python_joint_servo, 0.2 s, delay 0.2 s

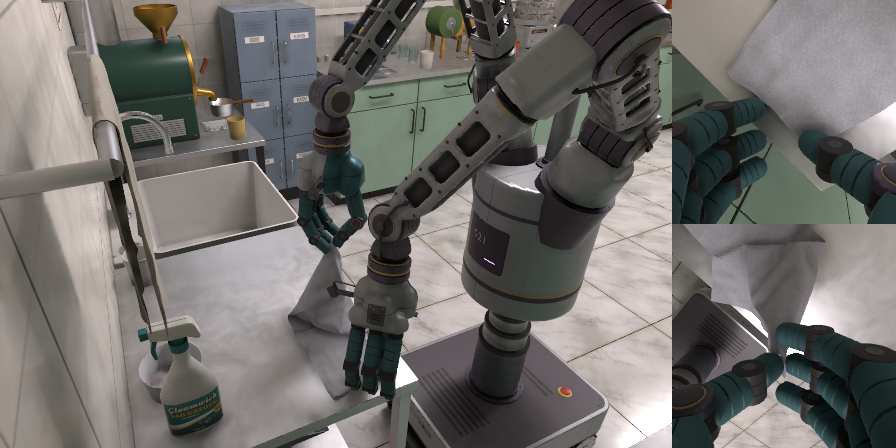R joints -48 44 -43 108 13 42 48, 621 -52 1055, 0 -1 -100, 71 -71 0, 0, tips 0 -15 231, 37 4 233, 0 13 236, -37 2 233. L joints 14 45 14 113 -77 38 107, 659 251 894, 14 14 -98, -70 -69 -20, 34, tips 0 30 230, 37 -32 235, 0 -32 234, -37 -32 235. Torso joints 177. Camera 1034 856 1695, -36 -78 -52, -91 42 0
right.servo_j([-0.832, 0.772, -0.743, 1.883, 0.218, 0.735, 0.844])
right.gripper.move(0.000)
right.move_thumb(0.000, -0.015, 0.231)
right.move_index(0.037, 0.004, 0.233)
right.move_middle(0.000, 0.013, 0.236)
right.move_ring(-0.037, 0.002, 0.233)
left.servo_j([0.248, 0.787, 0.238, 1.967, -1.339, 0.660, 1.868])
left.gripper.move(0.034)
left.move_thumb(0.000, 0.030, 0.230)
left.move_index(0.037, -0.032, 0.235)
left.move_middle(0.000, -0.032, 0.234)
left.move_ring(-0.037, -0.032, 0.235)
torso.move(0.177)

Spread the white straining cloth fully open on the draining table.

right.servo_j([-0.806, 0.747, -0.727, 1.873, 0.187, 0.753, 0.771])
right.move_thumb(0.000, -0.007, 0.228)
right.move_middle(0.000, 0.003, 0.232)
left.servo_j([0.240, 0.797, 0.224, 1.968, -1.367, 0.651, 1.897])
left.gripper.move(0.040)
left.move_thumb(0.000, 0.038, 0.233)
left.move_middle(0.000, -0.031, 0.234)
left.move_ring(-0.037, -0.033, 0.235)
